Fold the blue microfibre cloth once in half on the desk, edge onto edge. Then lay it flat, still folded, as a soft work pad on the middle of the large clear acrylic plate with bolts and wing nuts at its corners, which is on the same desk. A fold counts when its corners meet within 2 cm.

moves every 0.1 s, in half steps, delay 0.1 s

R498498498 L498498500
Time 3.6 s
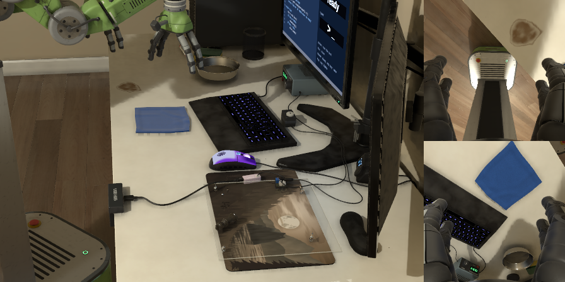C530 R474665650501600501419500559126t518426647i518574647m482574647r482426647e406630625 L409678713500600499581499442126t518574647i518426647m482426647r482574647e341638688

E490493
E464476
L498500498 E431455
E404437
E395431
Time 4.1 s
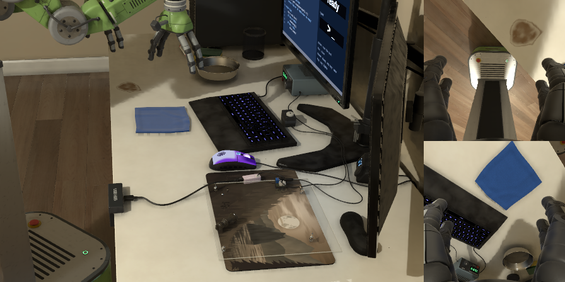C530 R474665650501600501419500559126t518426647i518574647m482574647r482426647e406630625 L409678713500600499581499442126t518574647i518426647m482426647r482574647e341638688

E408439
E439460
hold
hold
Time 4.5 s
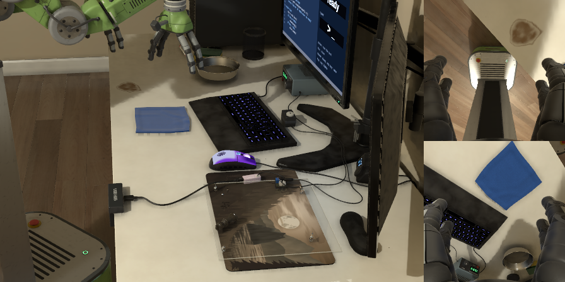C530 R474665650501600501419500559126t518426647i518574647m482574647r482426647e406630625 L409678713500600499581499442126t518574647i518426647m482426647r482574647e341638688

hold
hold
hold
hold
R497500502500516500500
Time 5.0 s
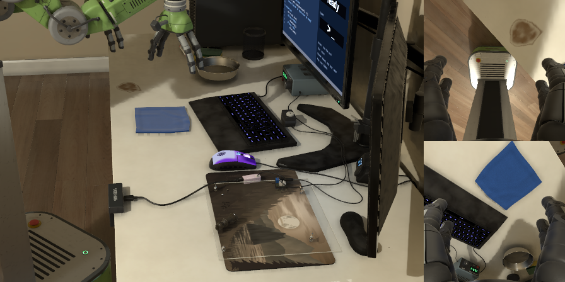C530 R474665650501600501419500559126t518426647i518574647m482574647r482426647e406630625 L409678713500600499581499442126t518574647i518426647m482426647r482574647e341638688

R493502504500532500500
R493502504500538500500
R494502506500538500500
R494502506500538500500
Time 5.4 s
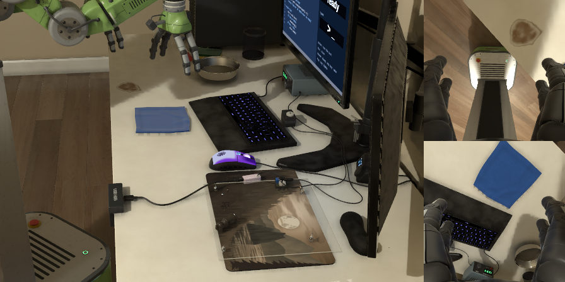C530 R473666651500600500436500577126t518426647i518574647m482574647r482426647e406631625 L409678713500600499581499442126t518574647i518426647m482426647r482574647e341638688

R493502504500538500500
R493502504502540499500
R493504504502540499500
R493504504500538500500
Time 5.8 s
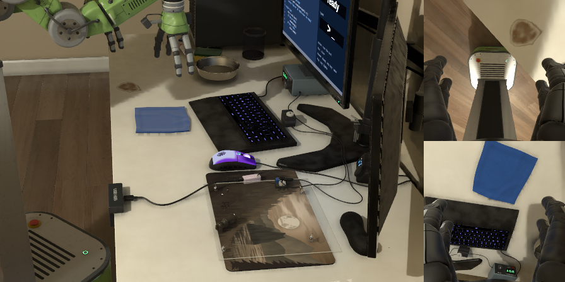C530 R472667652501600501460500592126t518426647i518574647m482574647r482426647e406632625 L409678713500600499581499442126t518574647i518426647m482426647r482574647e341638688

R493502504500538500500
R493502504500538500500
R493502504500538500500
R493504504500538500500
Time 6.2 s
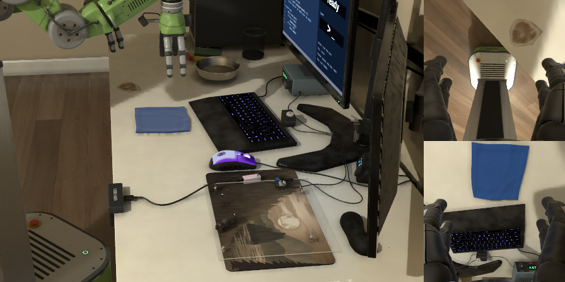C530 R471668653501600500486500599126t518426647i518574647m482574647r482426647e405633625 L409678713500600499581499442126t518574647i518426647m482426647r482574647e341638688

R493502504500538500500
R493502504500538500500
R493500504500538500500
R495502503500538500500
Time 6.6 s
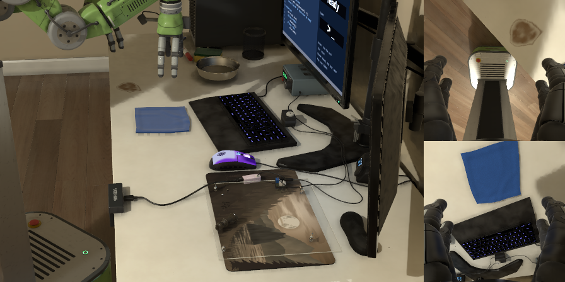C530 R470668654501600500514500599126t518426647i518574647m482574647r482426647e405634625 L409678713500600499581499442126t518574647i518426647m482426647r482574647e341638688

R496502505500540500500
R494502506502540499500
R493502504502538499500
R493502504500538500500
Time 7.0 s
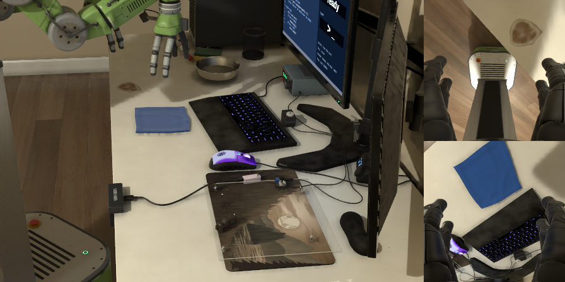C530 R469669655501600500541500591126t518426647i518574647m482574647r482426647e405635625 L409678713500600499581499442126t518574647i518426647m482426647r482574647e341638688

R493502504500538500500
R493502504500538500500
R493502504500538500500
R491502505500538500500
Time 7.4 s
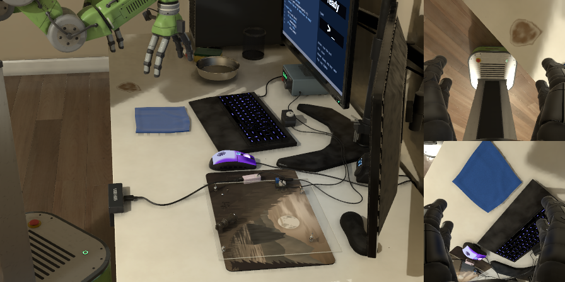C530 R468670657501600499564500576126t518426647i518574647m482574647r482426647e405635625 L409678713500600499581499442126t518574647i518426647m482426647r482574647e341638688

R490504504500538500500
R490504504500538500500
R493502504500538500500
R496502505500538500500
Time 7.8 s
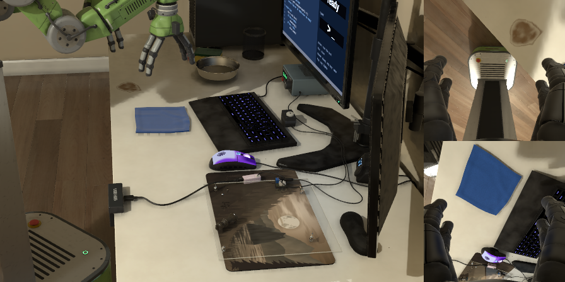C530 R467671658500600499583501556126t518426647i518574647m482574647r482426647e404636625 L409678713500600499581499442126t518574647i518426647m482426647r482574647e341638688

R496502505500538500500
R495502503502540499500
R493500504502540499500
R492500503500538500500
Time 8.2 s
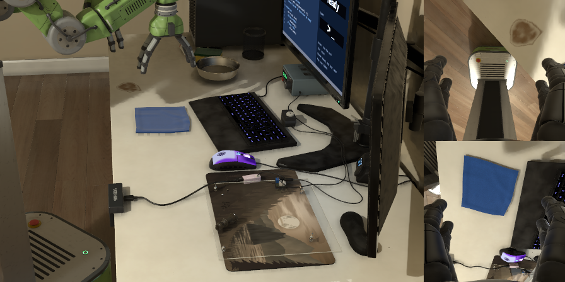C530 R466671659500600499595500530126t518426647i518574647m482574647r482426647e404637624 L409678713500600499581499442126t518574647i518426647m482426647r482574647e341638688

R492502503500534500500
R494502501500522500500
R497500502
hold
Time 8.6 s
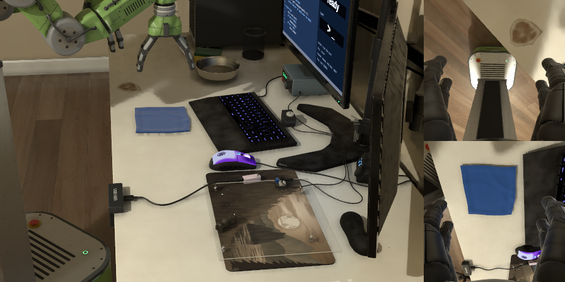C530 R466672660500600499599500514126t518426647i518574647m482574647r482426647e404637624 L409678713500600499581499442126t518574647i518426647m482426647r482574647e341638688

hold
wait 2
R496498498
R496496498
hold
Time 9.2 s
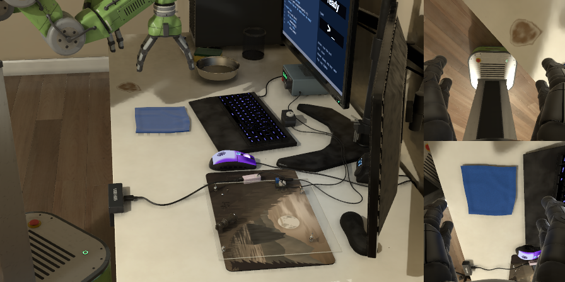C530 R465672660500600499599500514126t518426647i518574647m482574647r482426647e403637624 L409678713500600499581499442126t518574647i518426647m482426647r482574647e341638688

R497498499
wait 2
E507502
E528508
E559518
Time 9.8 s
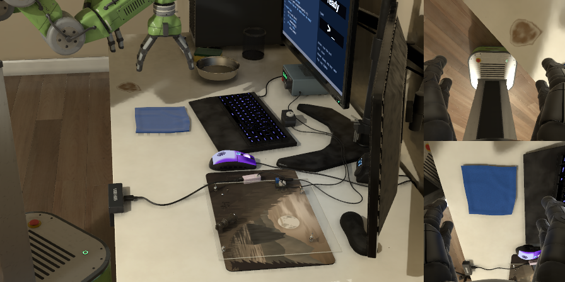C530 R465672660500600499599500514126t518426647i518574647m482574647r482426647e403637624 L409678713500600499581499442126t518574647i518426647m482426647r482574647e341638688

E593529
E623538
E643544
E651546
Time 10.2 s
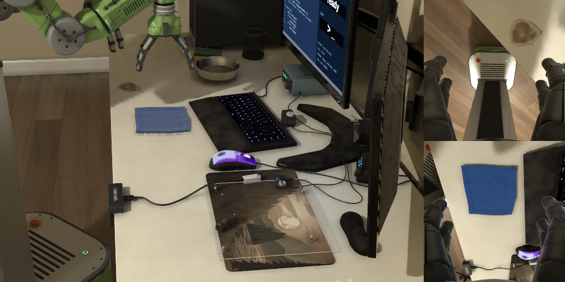C530 R465672660500600499599500514126t518426647i518574647m482574647r482426647e403637624 L409678713500600499581499442126t518574647i518426647m482426647r482574647e341638688

E646544
E629539
E600530
E564520
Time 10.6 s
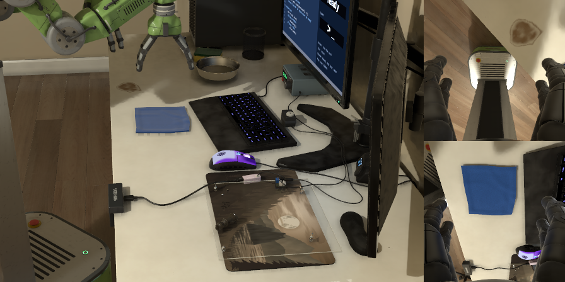C530 R465672660500600499599500514126t518426647i518574647m482574647r482426647e403637624 L409678713500600499581499442126t518574647i518426647m482426647r482574647e341638688

hold
hold
hold
hold
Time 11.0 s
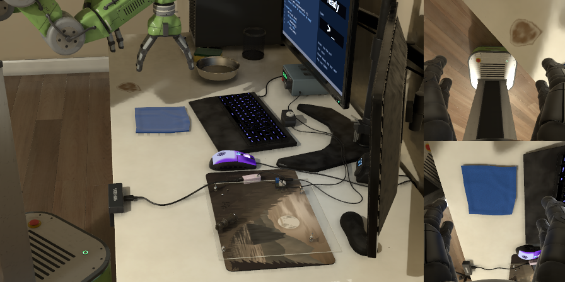C530 R465672660500600499599500514126t518426647i518574647m482574647r482426647e403637624 L409678713500600499581499442126t518574647i518426647m482426647r482574647e341638688

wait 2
R489516495t500502500i500499500m500499500r500501500
R480534491t500507500i500493500m500493500r500507500e477520487
R475542488t500512500i500488500m500488500r500512500
R475542488t500511500i500489500m500489500r500511500
